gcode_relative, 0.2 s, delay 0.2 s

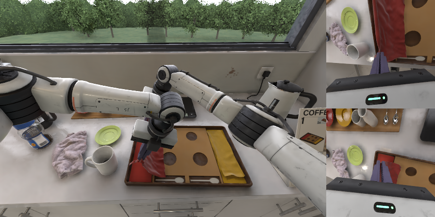R 610 47 106, 8 36 -93, -4 -93 -36, 6. L 416 60 107, 8 37 -92, -3 -93 -38, 2. Base. Head -3 39. Camera 156 -5 539, 78 -4 -63, -5 -100 0

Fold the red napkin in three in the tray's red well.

T1 G91 G1 X0.3 Y11.0 Z0.6 A0.2 B-0.2 C0.2 S5.7
T2 G91 G1 X0.5 Y10.5 Z0.1 A0.0 B0.0 C0.0 S0.0
